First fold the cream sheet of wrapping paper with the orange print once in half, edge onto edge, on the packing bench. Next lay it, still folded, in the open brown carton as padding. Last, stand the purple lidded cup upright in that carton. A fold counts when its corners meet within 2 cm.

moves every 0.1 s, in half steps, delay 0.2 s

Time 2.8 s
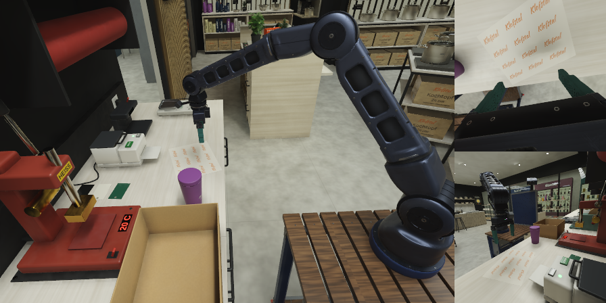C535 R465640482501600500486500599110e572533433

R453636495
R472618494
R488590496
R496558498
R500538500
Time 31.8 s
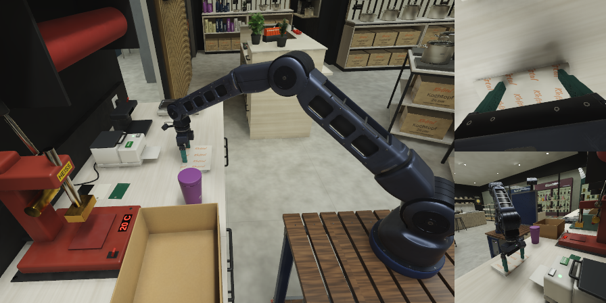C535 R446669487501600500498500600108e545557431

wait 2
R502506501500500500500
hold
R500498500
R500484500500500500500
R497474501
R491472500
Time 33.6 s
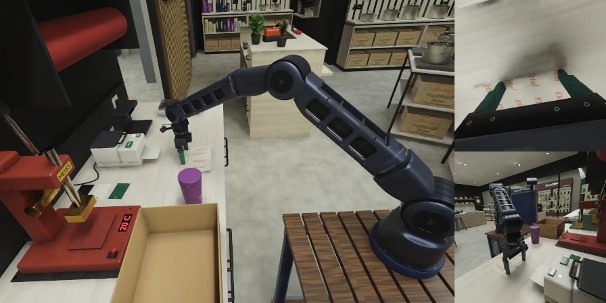C535 R443671487500600500498500600108e543560432

hold
R536504501
R572504501
R604504502
R613504502e560428494
R613504502
R607504504
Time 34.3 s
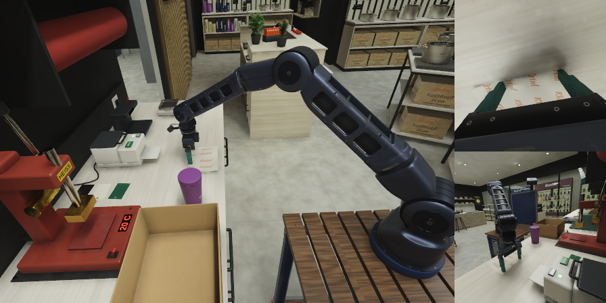C535 R454671487500600500498500600108e548554432

R580504503
R550498500500500500497
R530462500500508504500
R524424497499520511493
R534408496497542521500
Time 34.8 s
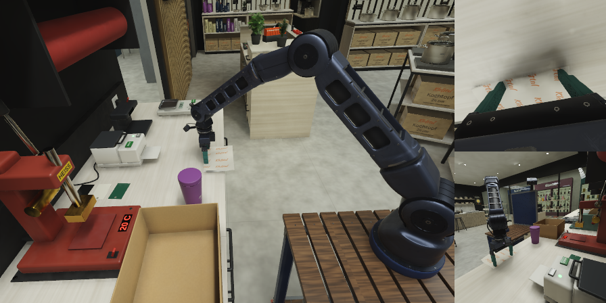C535 R470671487500600500498500600108e559543431

R549424493492562532495
R564448491488576539500
R568464492481582544495
R568474492476584544500
R568484492471582546495
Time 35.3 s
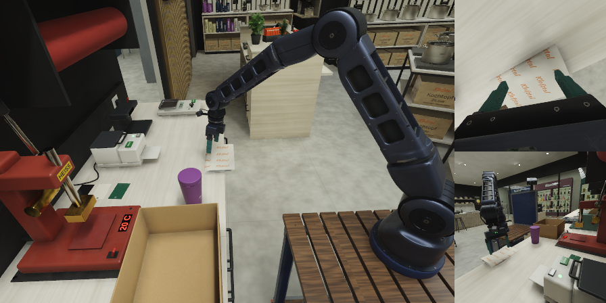C535 R479657486481598499532507594091e572530427

R567492491467580544500
R566500492464576542494e599470527
R563506493460568540500e587480529
R558510493459562537500e575488529
R556514494458558536495e572496539
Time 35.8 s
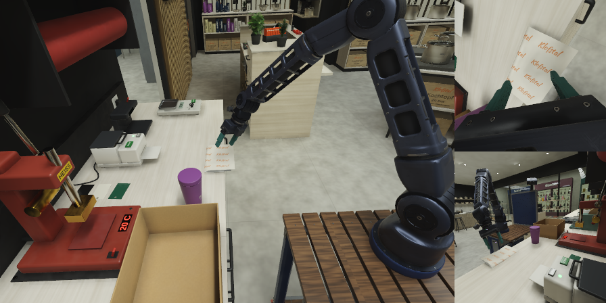C535 R492654484452588499570540559080e593520428

R554518493456554535500e576506553
R550524495456552535500e576516566
R518544496461540529500
R477564497472528521500
R447568496
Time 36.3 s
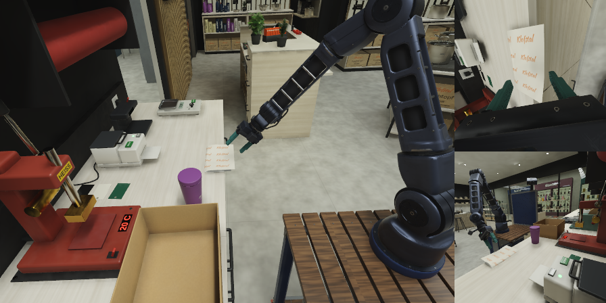C535 R503658483431572498571569514075e609519436

R440560497493506505491
R451540498
R464526499
R480514498
hold
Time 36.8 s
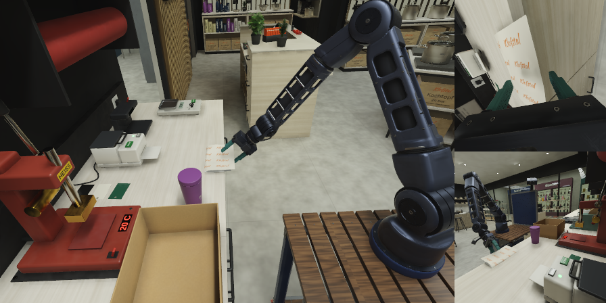C535 R494669482426567498567574501075e607529451

hold
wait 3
R500500500500500500462
R500498500
hold
hold
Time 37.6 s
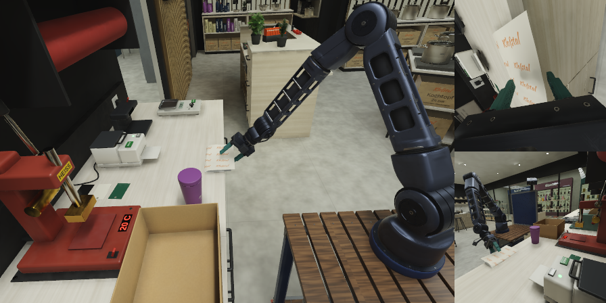C535 R493671482426567498567574501066e605531452

hold
hold
R500498500500500500472
R500496500
R500492500
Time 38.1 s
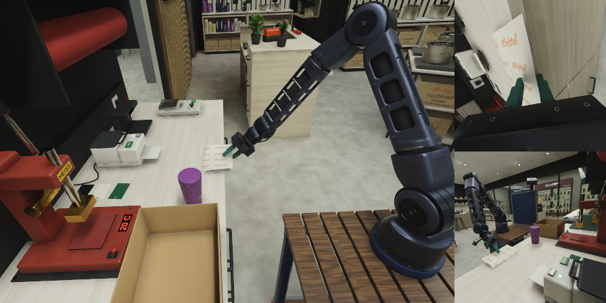C535 R493670482426567498567574501017e605531452

R500490500
R500490500
R500488500
R502466501
R509418500
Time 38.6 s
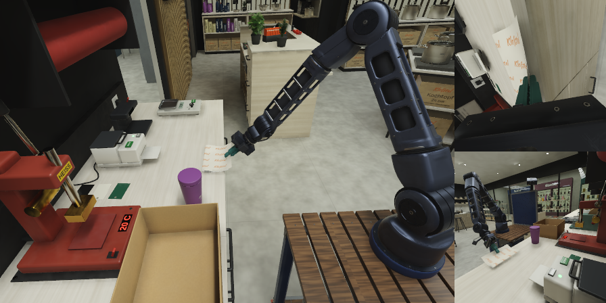C535 R493669482426567498567574501002e605530451

R512372495
R508344481502500496500
R498340462501500494500
R485350435500498487500
R476362410500498484500
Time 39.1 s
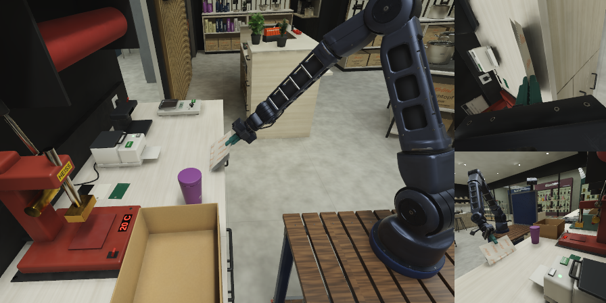C535 R494649481426567498567574501002e610520439

R473376390500498479500
R471388377500500479500
R469398369500500479500
R466410361500500479500
R464424353500498479500
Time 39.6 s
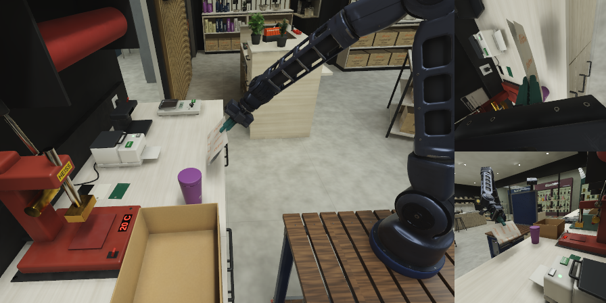C535 R489623462435576498576565502002e611506408

R460442347501498482500
R460462339500498484500
R459476337500500487500
R459486332499500488500
R459490332501498489500
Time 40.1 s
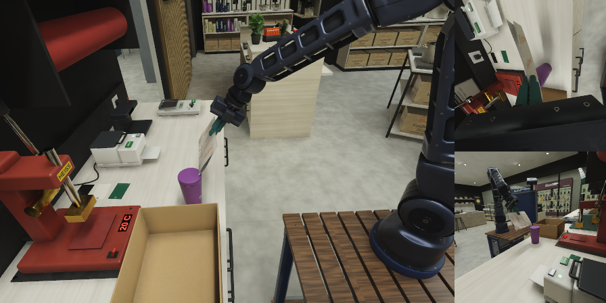C535 R482610432445583497583555503002e614501388

R459494332501498489500
R459494332500498491500
R458494334500498491500
R457494331499498493500
R457496331499498493500
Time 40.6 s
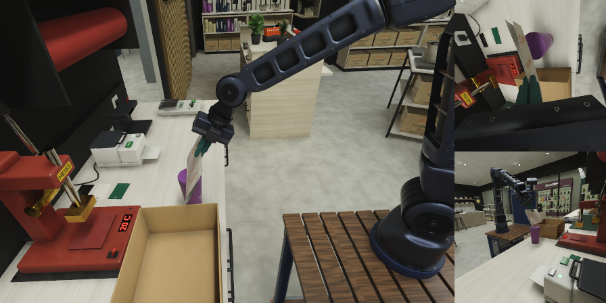C535 R473608398451587498587549504002e613501381

R457498331498498495500
R459498332500498496500
R460498335500498496500
R462498340
R466498366
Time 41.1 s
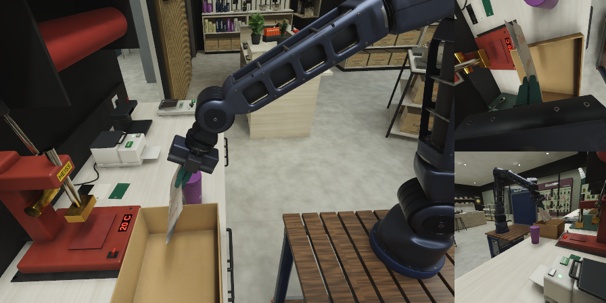C535 R464607364455589497589545505002e605502376

R478500406
R486500449
R495500479
hold
hold
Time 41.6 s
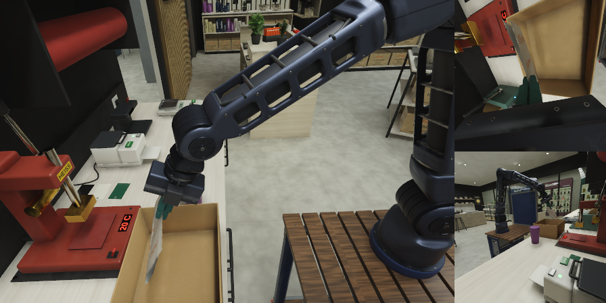C535 R459607343456590497590544506002e597504371

hold
R498546495501500498500
R498594492500500496500e452516488
R494638490e430526487
R492648493
R488650496
